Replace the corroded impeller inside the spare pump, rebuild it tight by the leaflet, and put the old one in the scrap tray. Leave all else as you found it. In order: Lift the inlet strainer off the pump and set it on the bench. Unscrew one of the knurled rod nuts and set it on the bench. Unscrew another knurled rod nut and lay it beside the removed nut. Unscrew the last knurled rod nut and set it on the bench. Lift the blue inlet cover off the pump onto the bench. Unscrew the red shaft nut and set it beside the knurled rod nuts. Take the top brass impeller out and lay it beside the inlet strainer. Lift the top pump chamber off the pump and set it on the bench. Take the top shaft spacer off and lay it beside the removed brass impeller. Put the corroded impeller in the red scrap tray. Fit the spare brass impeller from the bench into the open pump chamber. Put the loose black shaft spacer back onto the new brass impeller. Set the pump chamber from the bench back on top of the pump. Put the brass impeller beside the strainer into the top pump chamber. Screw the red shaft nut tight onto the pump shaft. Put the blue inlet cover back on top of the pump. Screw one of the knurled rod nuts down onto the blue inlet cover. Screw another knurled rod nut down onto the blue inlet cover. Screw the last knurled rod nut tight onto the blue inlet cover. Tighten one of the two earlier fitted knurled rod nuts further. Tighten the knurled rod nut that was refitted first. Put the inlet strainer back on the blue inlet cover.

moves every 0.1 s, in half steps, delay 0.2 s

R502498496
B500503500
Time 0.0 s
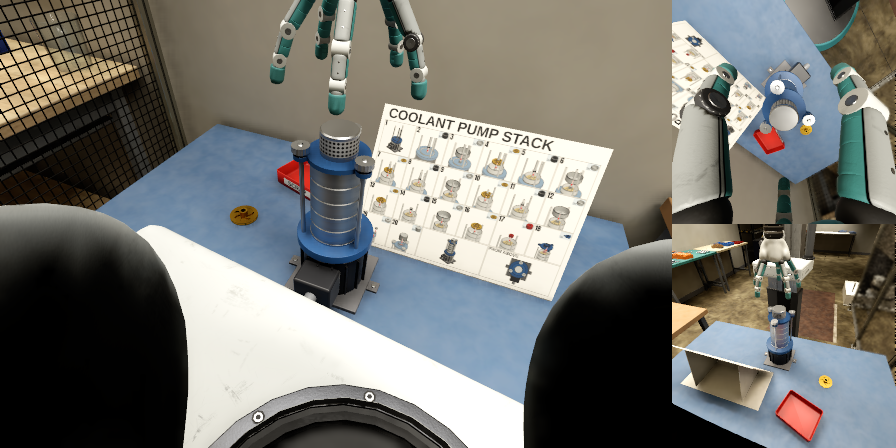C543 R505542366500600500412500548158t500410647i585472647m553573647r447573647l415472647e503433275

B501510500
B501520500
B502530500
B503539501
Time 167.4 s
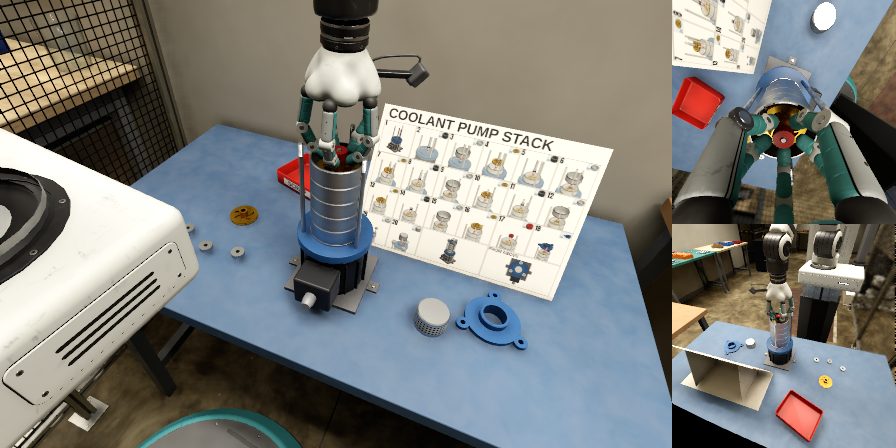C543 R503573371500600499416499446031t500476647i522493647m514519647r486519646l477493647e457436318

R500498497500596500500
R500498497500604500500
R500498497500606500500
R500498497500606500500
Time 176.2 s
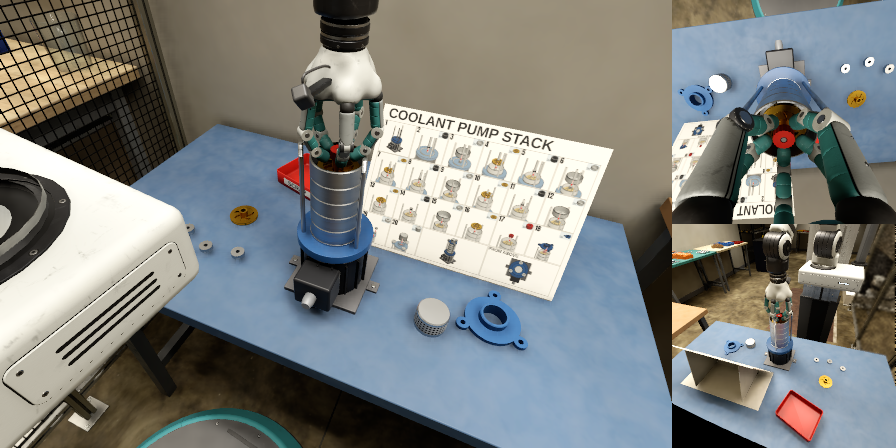C543 R503573371500600500496500600031t500477646i523493646m514519646r486519646l477493647e457436318

R500498497500606500500
R500498497500606500500
R501498498500606500500
R501498498500604500500
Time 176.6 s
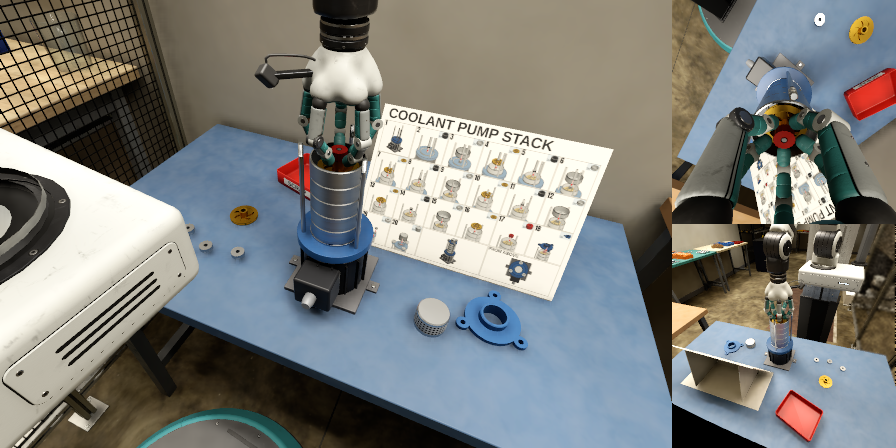C543 R503573371500600500569500572031t500477646i523493646m514519646r486519646l477493647e457436318

R500500497500604500500
R500500497500606500500
R500498497500606500500
R500498497500606500500
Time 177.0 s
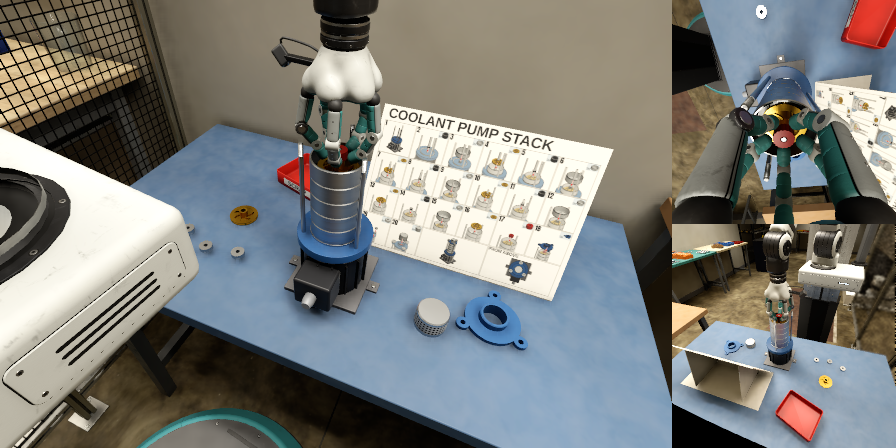C543 R503573371500600500600500502031t500477646i523493646m514519646r486519646l477493647e457436318

R500498497501606498500
R500498497501606498500
R500498497500606500500
R500500497500604500500
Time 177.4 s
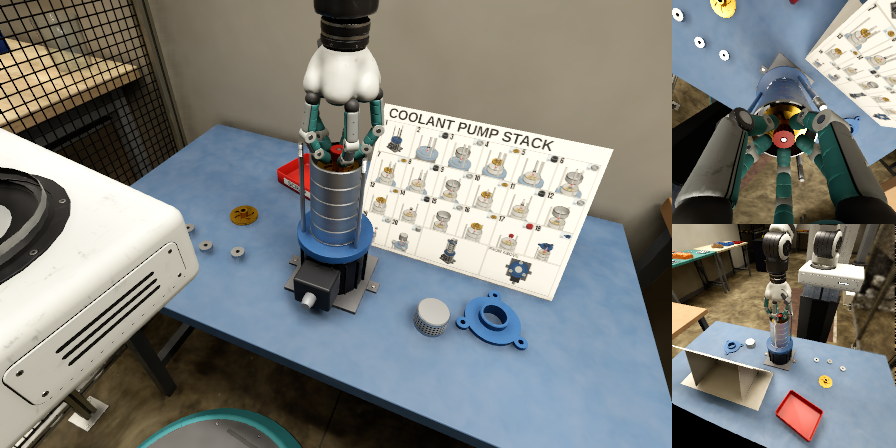C543 R503573371500600500571500429031t500477646i523493646m514519646r486519646l477493647e457436318

R500500497500604500500
R500498497500596500500
R500498497500584500500
R498498499500562500500
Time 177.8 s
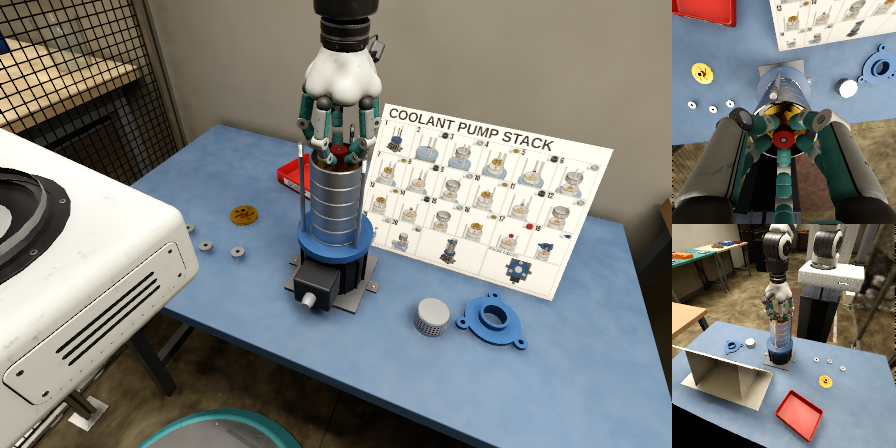C543 R503573371500600500510500400031t500477646i523493646m514519646r486519646l477493647e457436318

R498498499500540500500t500501500i499500500m500499500l502501500
Rt500505500i495501500m498496500r503497500l505502500
R501498498501498498500
R501498498500482500500t500505500i495502500m497497500r503497500l505501500
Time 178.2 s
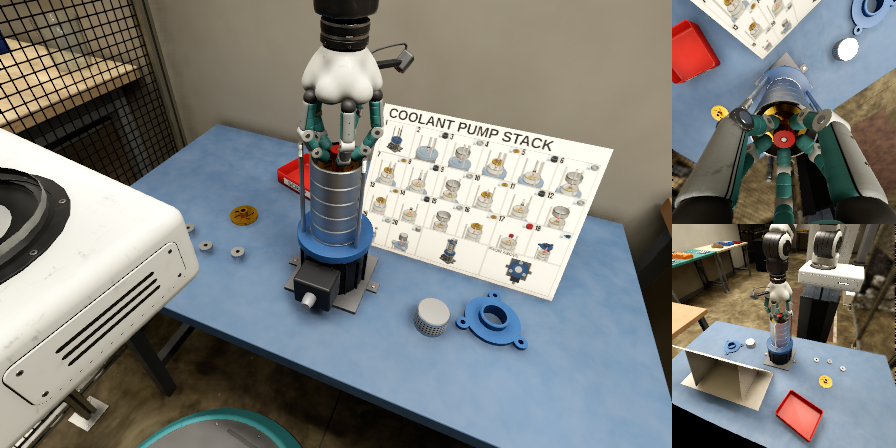C543 R503573371499600500453499412031t500477646i522493646m514519646r486519646l478493647e457436318

R500500497500468500500t500505500i495502500m497497500r502496500l506501500
R500500497500446500500t500500499i499500500m499500500r503496500l501500499
R498498496500426500500t500503498i494501497m497495497r503496497l506503496
R500498497500410500500t500508496i489503494m494490494r507492494l511505493
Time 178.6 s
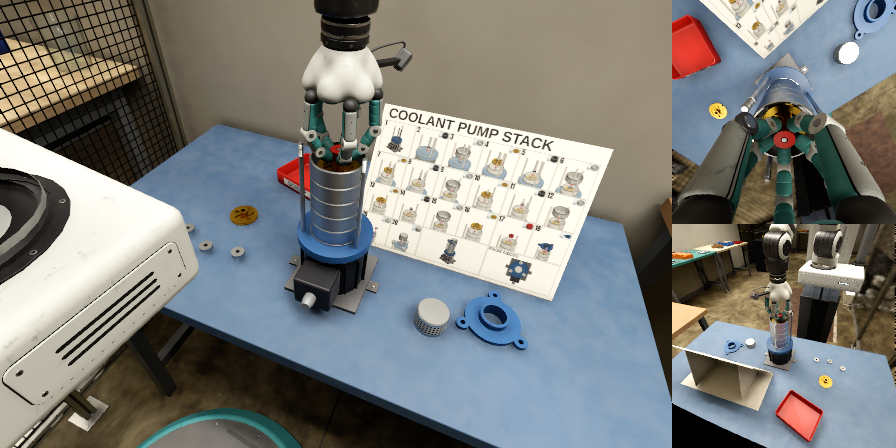C543 R503573371500600500463500407023t500482647i518494647m512516647r488516647l482494648e457436318

R500498497502400501500t500512494i484505490m492487491r509489491l515507491
R500498497502396501500i484504491l515506492
R501498496500396500500
R501496496500396500500t500510495m493488493
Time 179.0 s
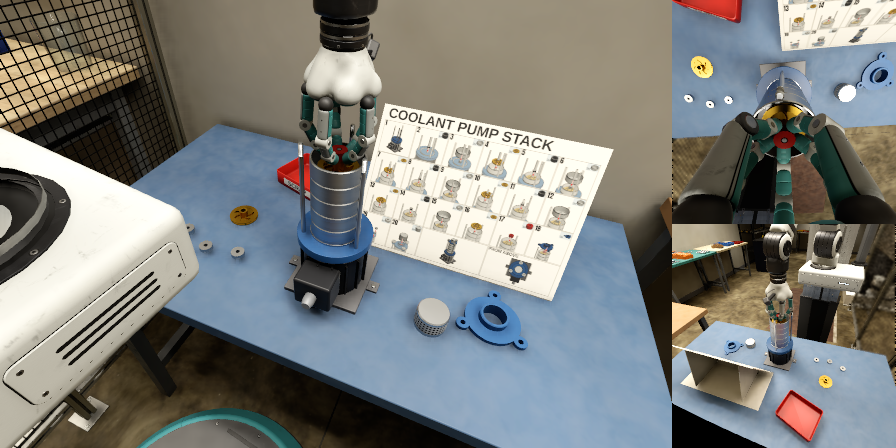C543 R503573371500600500526500404020t500483646i517495647m511515646r489515646l483495646e457436318

R500496497500394500500
R500496497500394500500
R501496498502394501500
R501496498502396501500
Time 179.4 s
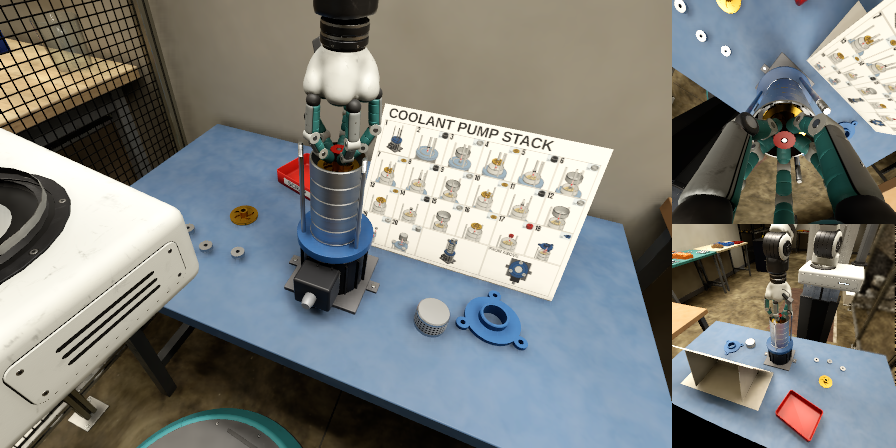C543 R503573371500600500587500451020t500483646i517495646m511515646r489514646l484495646e457436318

R501496498501396498500
R501498498501394498500
R501498498500394500500
R501496498500394500500
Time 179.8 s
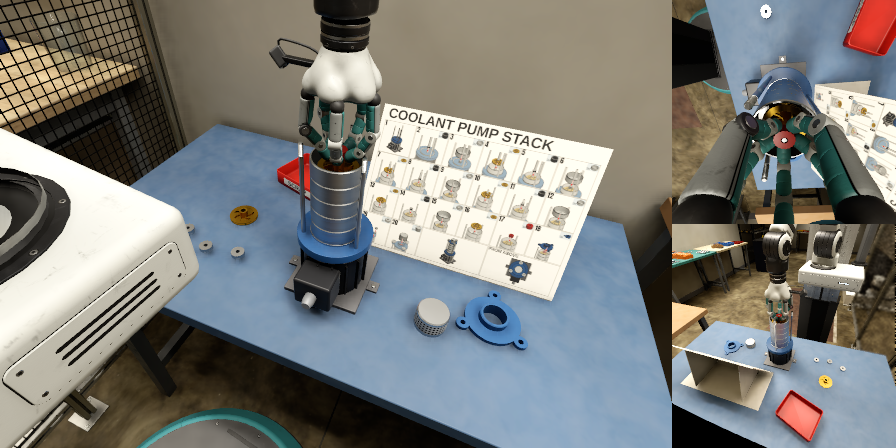C543 R503573371500600500596500527020t500483646i517495646m511515646r489514646l484495646e457436318

R500496497500394500500
R500498497500396500500m493487493r509490493l514505492
R498498499500396500500
R498496499500394500500
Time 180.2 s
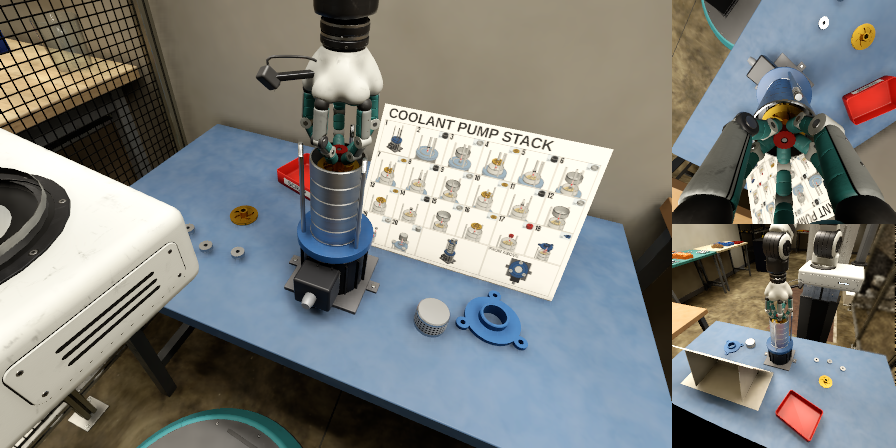C543 R503573371500600500548500588020t500483646i517495646m511515646r489514646l484495646e457436318

R500496497500394500500
R500498497502396501500
R500498497502396501500
R500496497500394500500
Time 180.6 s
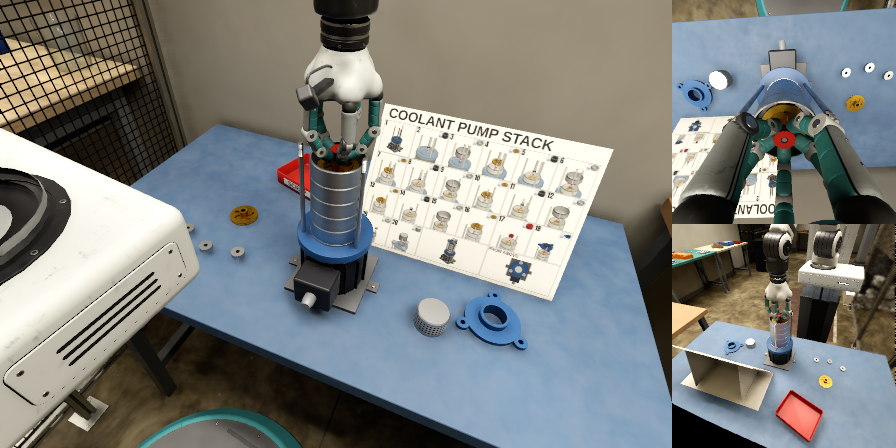C543 R503573371500600500471500596020t500483646i517495646m511515646r490515646l484495646e457436318

R498498499500394500500
R500498497500394500500
R498496496500394500500
R498498496500396500500
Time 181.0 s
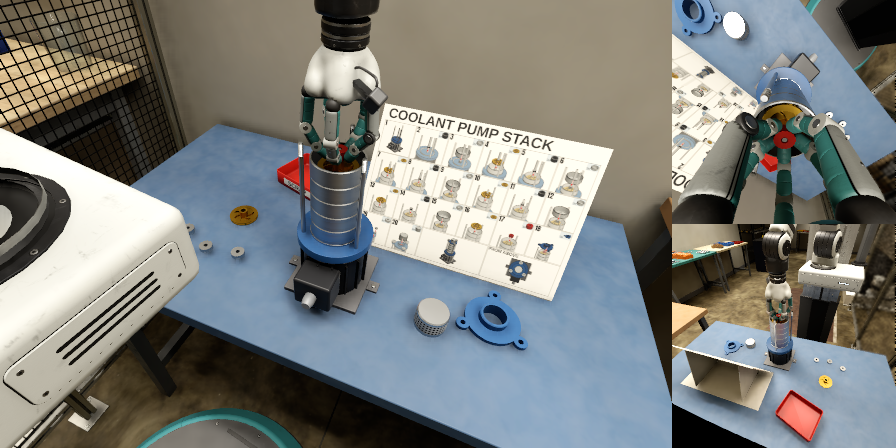C543 R503573371500600500412500547020t500483646i517494646m511515646r490515646l484495646e457436318

R498498496502404501500
R498496496502414501500t500508495i487503492m494489493r508492494l512504493
R500498497500434500500t500504498i494501497m497495497r503496497l505502497
R500498497500454500500t500499500i501500500m500501500r500501500l500501500
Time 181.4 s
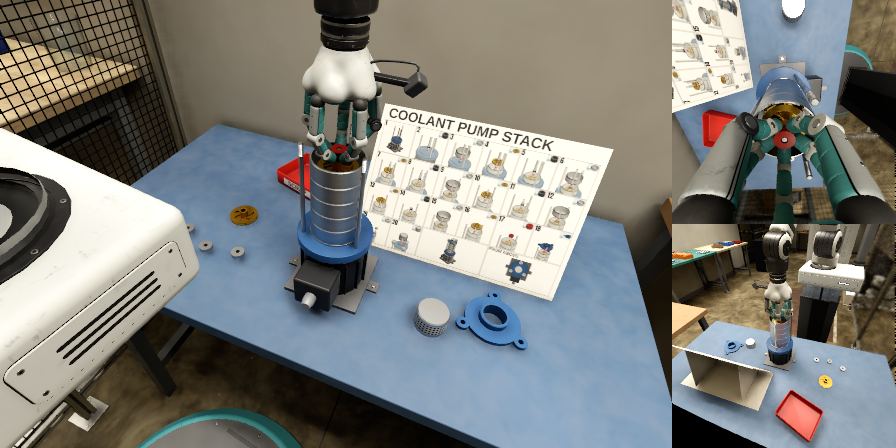C543 R503573371500600500404500473020t500483646i517494646m511515646r490515646l484495646e457436318

R500496497500476500500l499500500
R500498497500492500500m501500500r500501500
Rt500499500i501500500m501500500r500501500l499500500
Rt500498500i502499500m502501500r499502500l498500500
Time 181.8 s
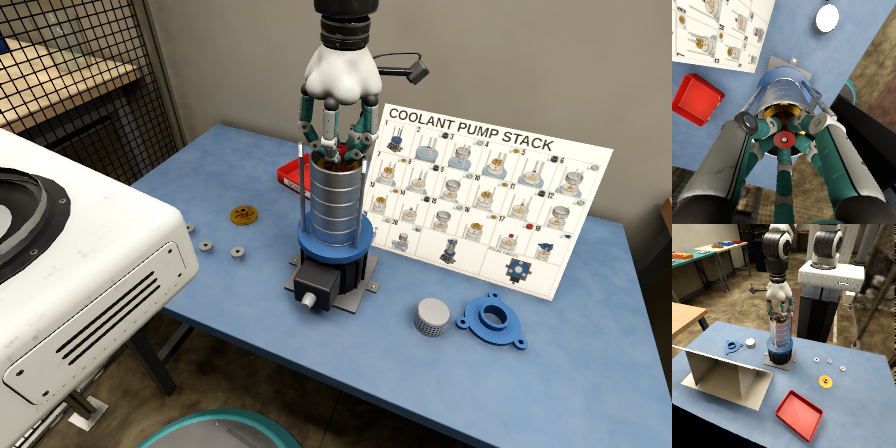C543 R503572371500600500420499440023t500481647i519494647m511516647r489516646l482494647e457436318

Rt500496499i504498499m503503499r498503499l497499499
R500498497501502498500t500497500i503499500m502502500r498502500
R500498497501514498500m501502500l497499500
R500498497500530500500
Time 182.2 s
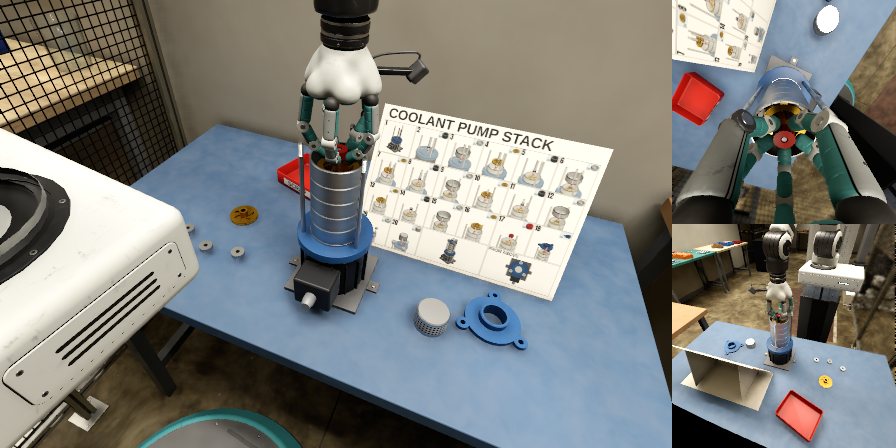C543 R503572371500600500420500440028t500478646i521493646m514518646r488518646l480494646e457436318

R500498497500552500500
R500498497500570500500
R500498497500586500500
R501498498500598500500
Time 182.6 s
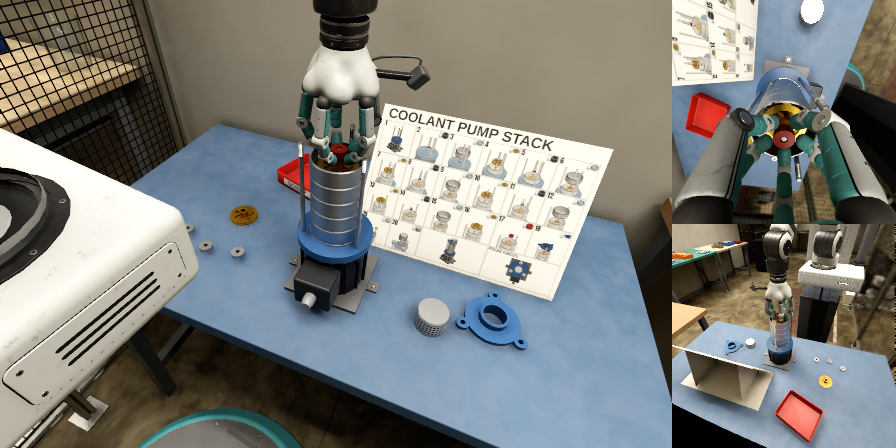C543 R503572371500600500406500465030t500477647i523493647m514519646r487519646l478493646e457436318

R500498497500602500500
R500498497500602500500
R500498497500602500500
R500498497500602500500
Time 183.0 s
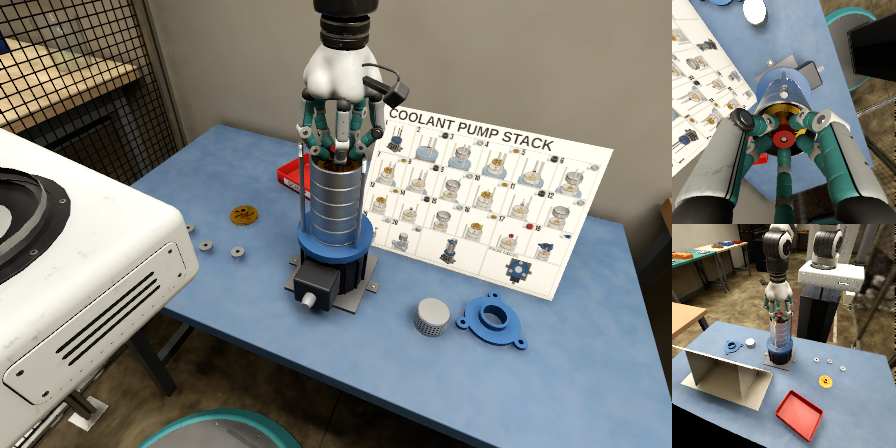C543 R503572371500600500407500536031t500477647i523493647m514519646r487519646l478493647e457436318

R500498497500602500500
R500498497500602500500
R501498498500602500500
R501498498500602500500
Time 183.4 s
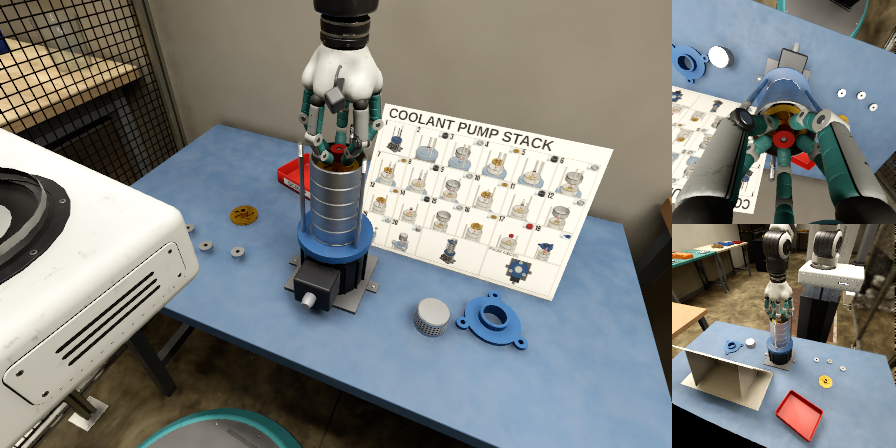C543 R503572371500600500450500587031t500477647i523493647m514519646r487519646l478493647e457436318

R500498497500602500500
R500498497500602500500
R500498497500602500500
R500498497500600500500
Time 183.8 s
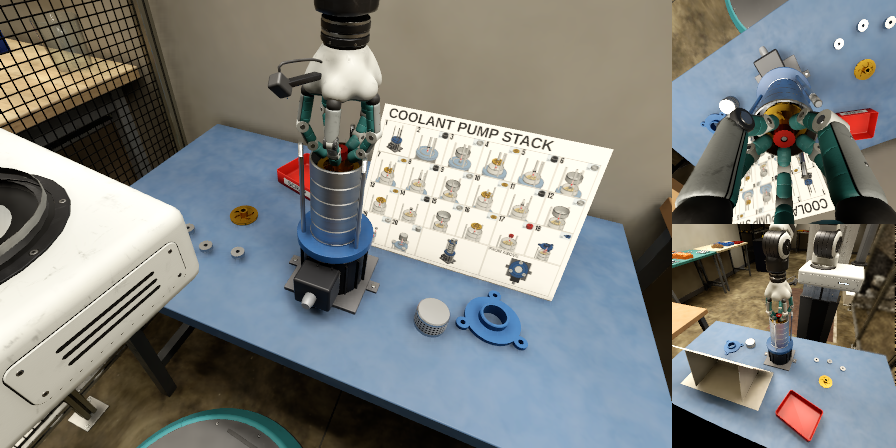C543 R503572371500600500533500594031t500477647i523493647m514519646r487519646l478493647e457436318

R500498497500592500500
R500498497500578500500
R500498497500556500500
R500498497500534500500t500502500i498501500m499499500r500499500l502500500
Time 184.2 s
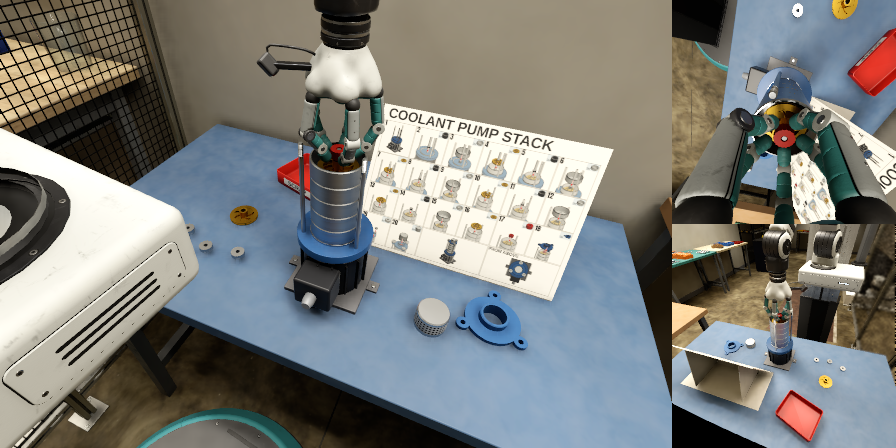C543 R503572371500600500587500549031t500477647i523493647m514519646r487519646l478493647e457436318

Rt500505500i495501500m497497500r502497500l505501500
R498500499500496500500t500505500
R498500499500482500500t500505500i494502500m497496500r502497501l505502500
R501498498501468498500t500500499i494502500m499498500r502497501l505502500
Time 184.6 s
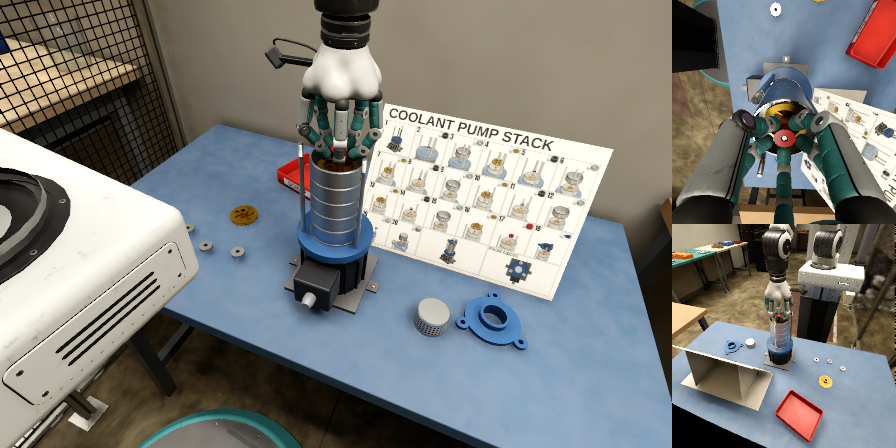C543 R503572371500600500595501530026t500480647i520494647m513518647r487517646l480494647e457436318

R501498498501448498500t500503498i496501498m498497498r502498498l503501498
R501498498500430500500t500507496i491502494m495493495r505493494l509503494
R500500497500414500500t500511495i486504491m492489493r508489492l514505491
R500498497502404501500t500511495i485504491m492488493r509489492l515506491
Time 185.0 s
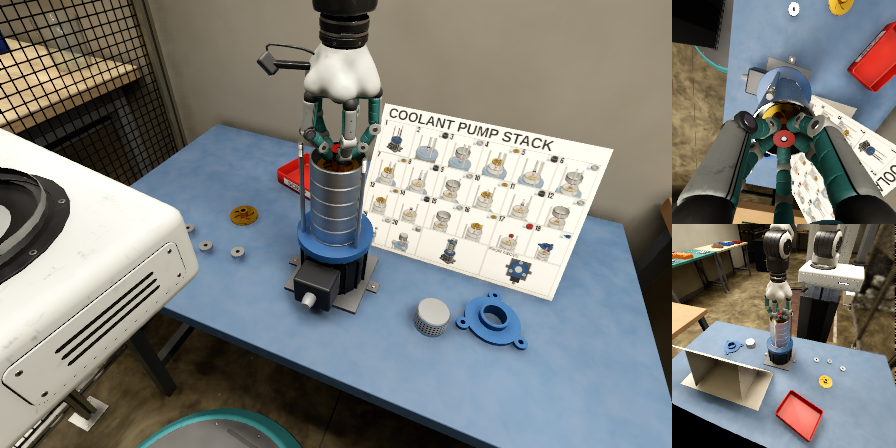C543 R503572371500600500582500557022t500481646i518495648m511516646r488516647l482494647e457436318

R501496498500400500500m493489493
R501496498500398500500i486503492
R501496498500398500500
R501496498500398500500
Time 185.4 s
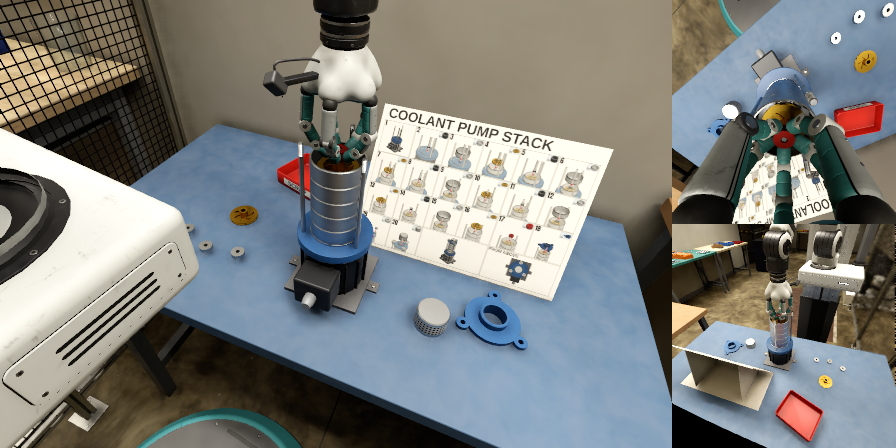C543 R503572371500600500524500597020t500483646i517495646m510515646r489515645l483494646e457436318

R501496498500398500500
R500496497502398501500
R498496499502398501500
R498498499501398498500
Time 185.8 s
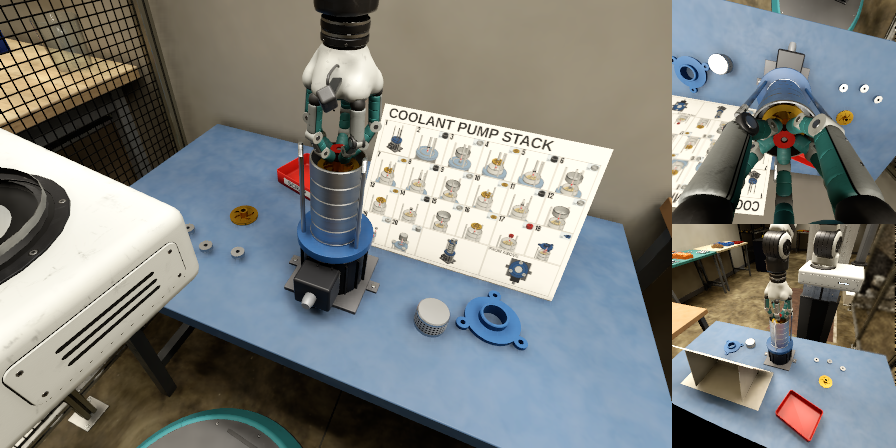C543 R503572371500600499450500586020t500483646i517495646m510515646r489515645l483494646e457436318

R498496499501398498500i485502492r508489493l514506492
R498496499500400500500
R500498497500400500500
R500496497502400501500
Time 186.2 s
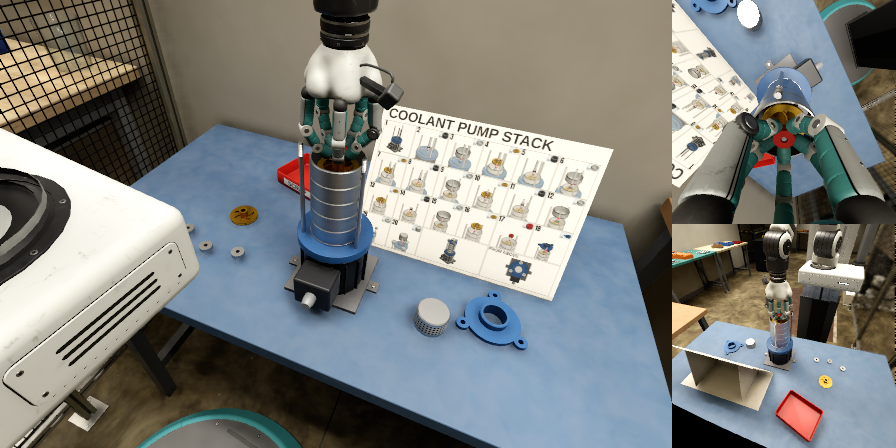C543 R503572371500600500407500536020t500483646i517495646m510515646r489515645l483494646e457436318

R500496497502410501500
R500498497500424500500
R500500497500444500500
R498498499500464500500
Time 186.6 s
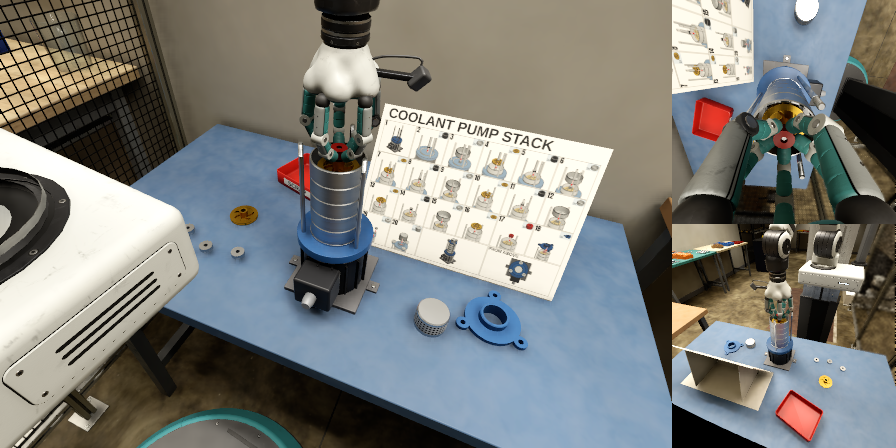C543 R503572371500600500406500466020t500483646i517495646m510515646r489515645l483495646e457436318

R500496497500484500500
R500492497t500508496i488502493m494491495r506491495l512505493
Rt500507497i490501495m495493497r504493497l510504495
Rm495493496r504493496
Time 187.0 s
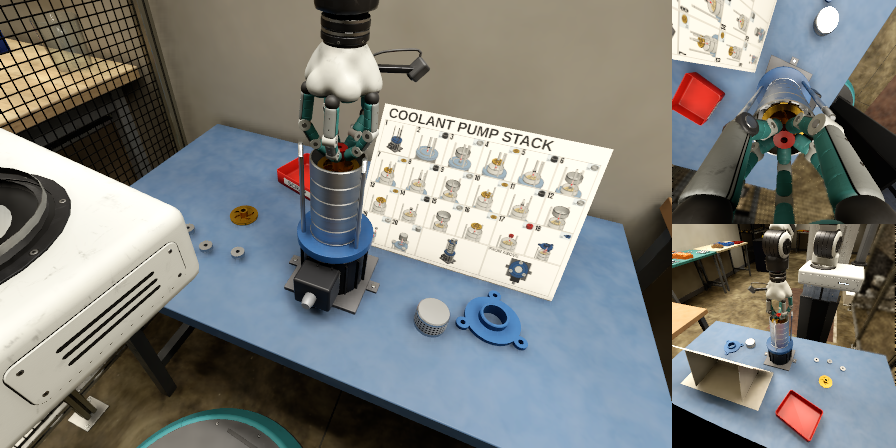C543 R503572371500600500420500439020t500483646i517495646m511515646r489515645l483495646e457436318

hold
Rr505492495
R500496497
R500486497
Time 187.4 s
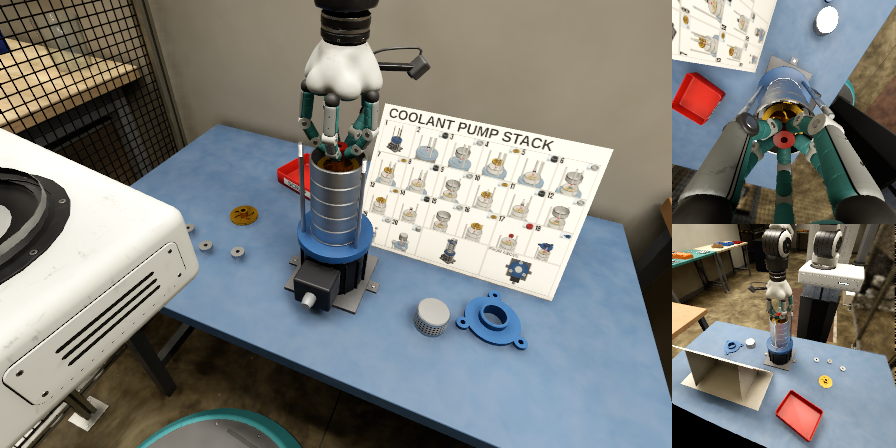C543 R503571371500600500420500440020t500483646i517494646m511515646r489515646l483495646e456436317

R498472496
R497458497500504500500
R488452505500510500500
R459462523500522500500
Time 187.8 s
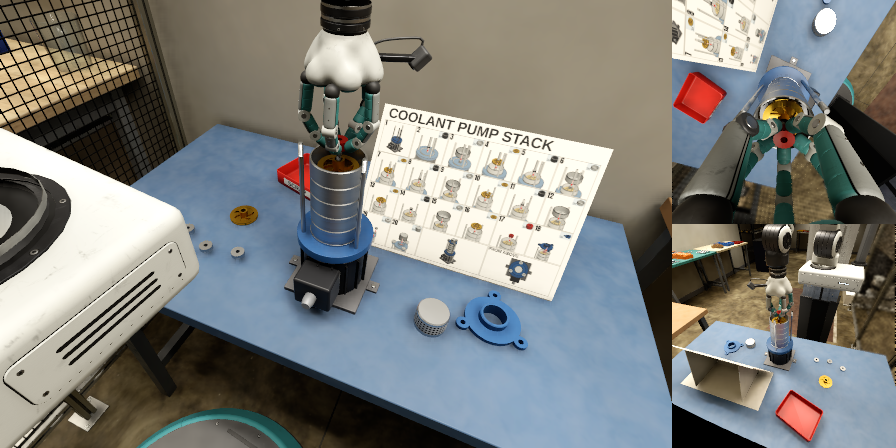C543 R503568371500600500420500440020t500483646i517494646m511515646r489515646l483494646e455435316

R429478536500532500500
R411492545500536500500t500508496l511504494
R407500549500538500500t500509495i488502493m494491494r506490494l513505492
R407502549502540501500t500510495i486502493m493490494r507489494l514505492
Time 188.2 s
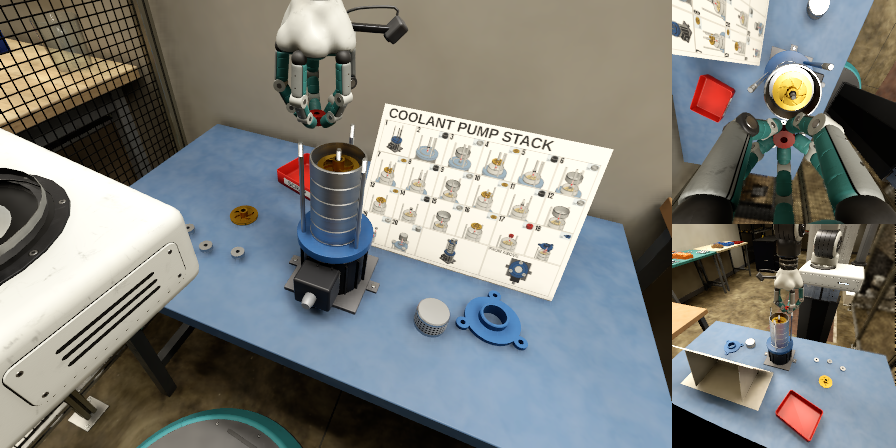C543 R492560377500600500410500456020t500483646i517494646m511515646r489515646l483494646e449433312

R407502549502540501500t500510494i486503492m492490493r507489493l515505491
R407502549500538503500
R406502551500538503500
R406502551502540501500i486502492
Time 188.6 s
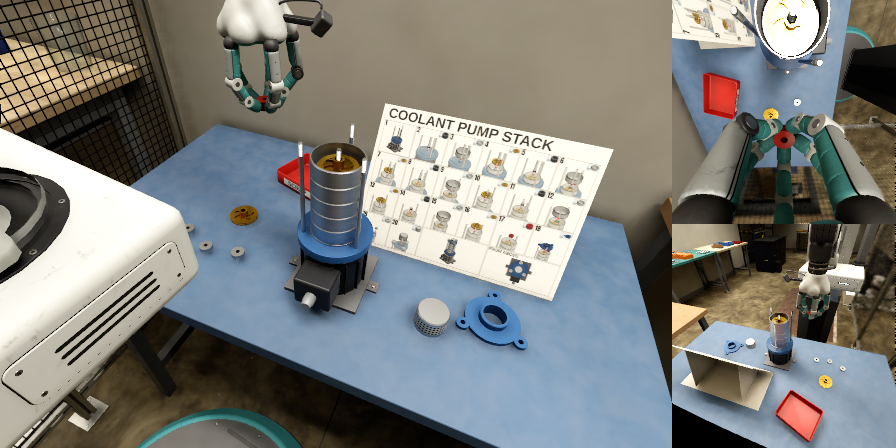C543 R474561387501600500402501480020t500483646i516494646m510515646r489515646l483495646e444433314

R407502549502540501500
R409502551502538501500
R409504551502540501500
R410514549502542501500
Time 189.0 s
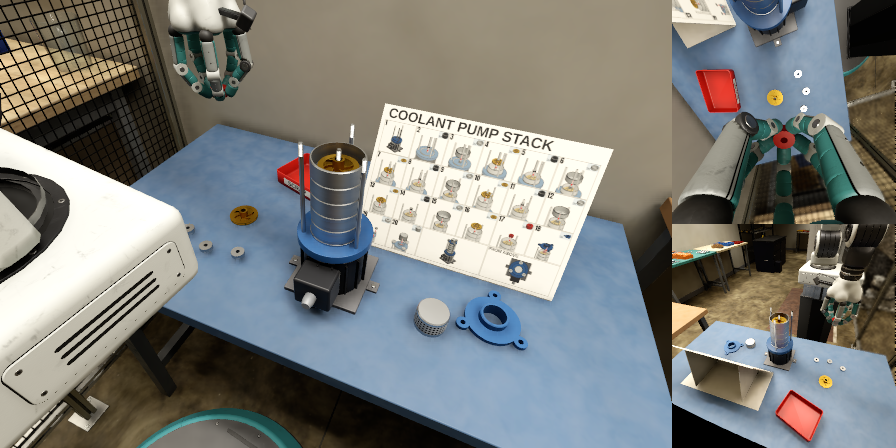C543 R451562400501600499401501513020t500483646i516495646m510515646r489515645l483494646e440434321

R411526548502544501500
R417542544500548503500
R426558539500552503500
R441574531502552501500
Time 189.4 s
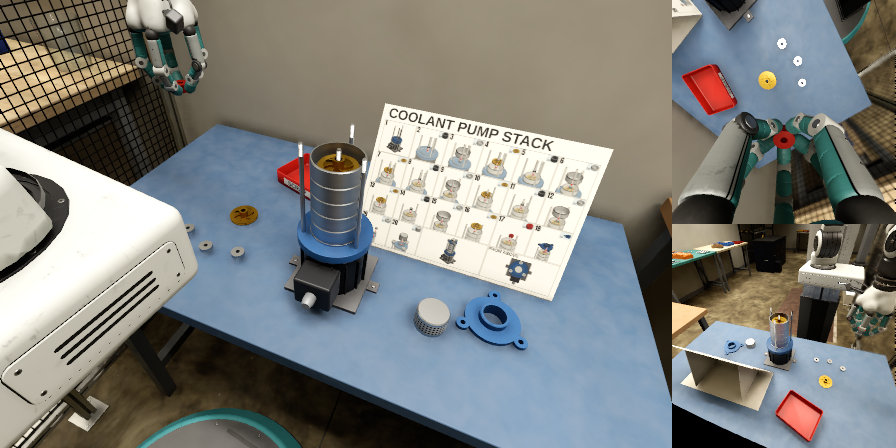C543 R434565410501600500408501540020t500483646i516495646m510515646r489515645l483494646e435438330

R456588520502550501500
R474598512502546501500
R486604507502544501500
R494606500502542501500
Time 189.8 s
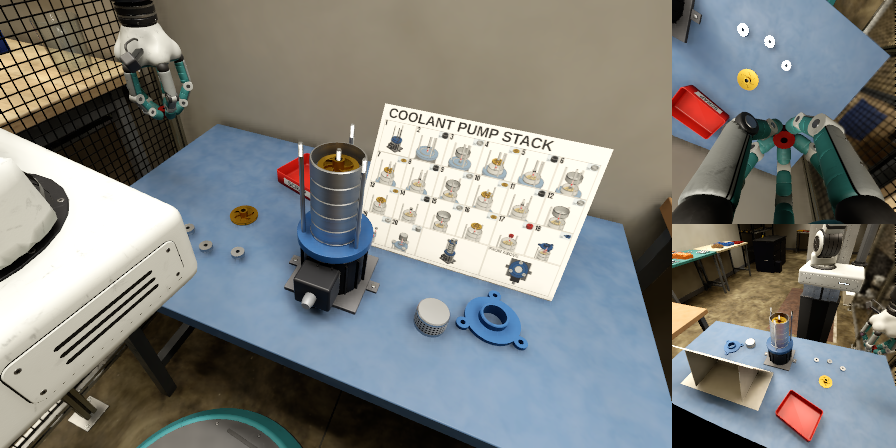C543 R419583417500600499433501574020t500483646i516495646m510515646r489515645l483494646e429447345

R498606499503538500500
R503606497503538500500
R503606497502538501500
R503604497502538501500
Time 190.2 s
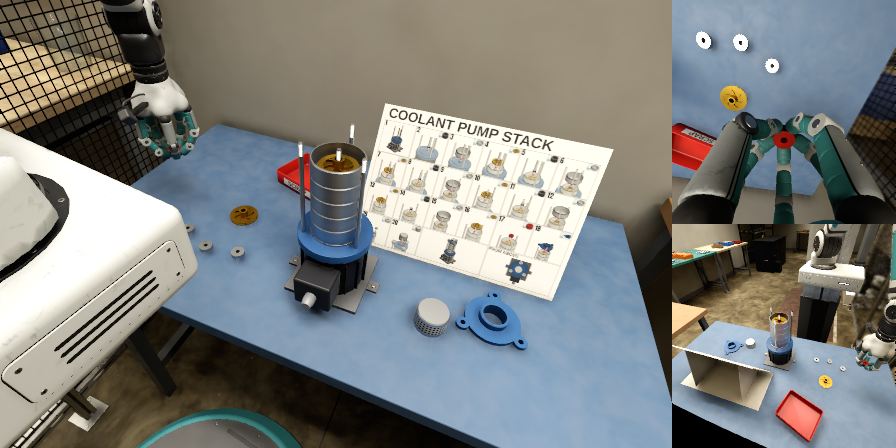C543 R417607418500600499458501591020t500483646i516495646m510515646r489515645l483494646e426459359

R503602497502536501500
R501592496501532498500
R501576496501526498500m493489494r507488493l515506491
R500552497502516501500
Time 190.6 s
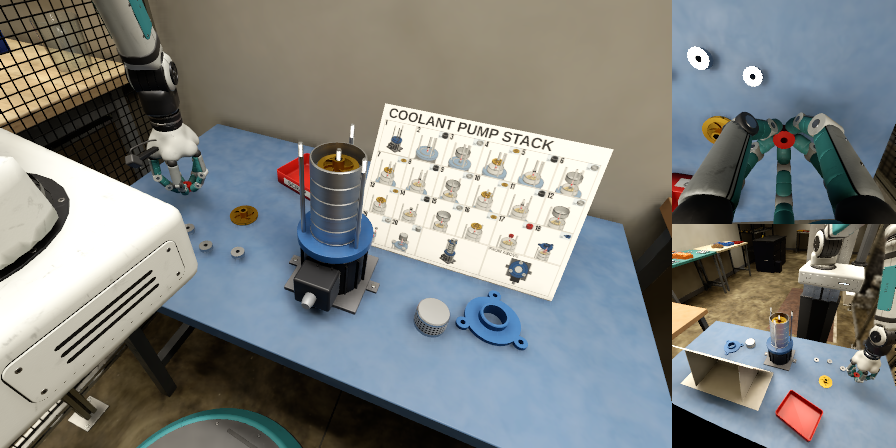C543 R418627418499600499482501598020t500483646i516495646m510515646r489515645l483494646e425475370

R501534498502508501500
R501522498
R501516498
R500508497
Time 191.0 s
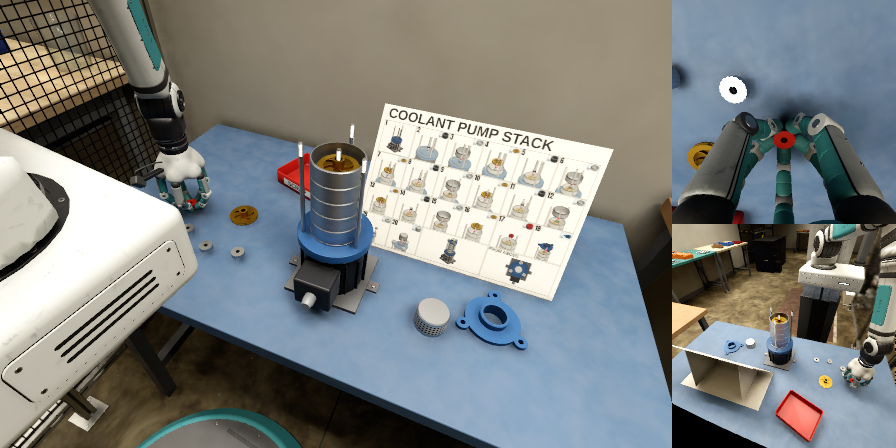C543 R418641418500600500496500600020t500483646i516495646m510515646r489515645l483495646e424485375

hold
hold
hold
R501498498500498500500t500507497i490501495m495493496r505492495l511504494
R501498498500496500500t500502499i497500499m498498499r502498499l503501499
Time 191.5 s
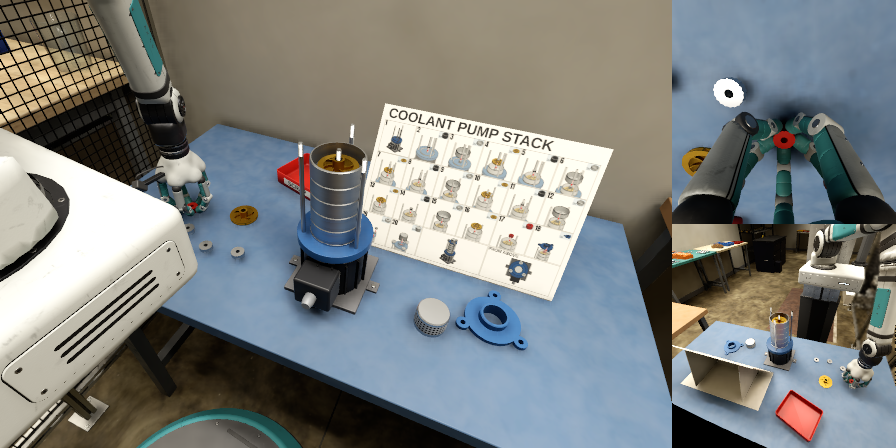C543 R418643418500600500496500600020t500483646i516494646m510515646r489515645l483495646e424488376

R501498498500496500500t500499500i501500500m500501500r500501500l499500500
hold
Rt500499500m501500500r499500500
Ri501500500m501501500r499500500l499500500
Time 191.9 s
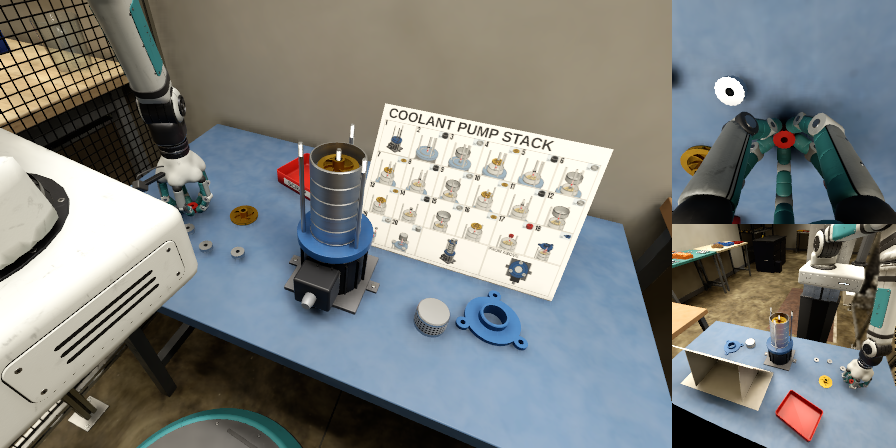C543 R418643418500600500494500600021t500482646i517494646m511516646r489516646l483494646e424488376

Rt500497500i503499500m502503500r498502500l497499500
Rt500492500i509497500m505507500r495507500l492497500
Rt500489500i513495500m507510500r494509500l487496500
R500496497t500491500i509497500m506507500r495507500l491497500
